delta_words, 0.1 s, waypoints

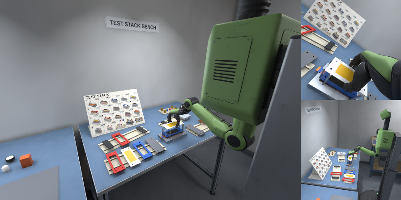R 161 458 837, -5 100 8, -53 -9 84, 54, tips 15 13 124, 24 82 126, 7 82 126, -10 42 57. Base. Camera 559, 0 32 95, 100 -1 0

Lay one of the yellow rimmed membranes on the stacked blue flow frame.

R down 6 tipaway 2 tipleft 2 close 15t501507499i500496500m500497499r500500500 B500500500
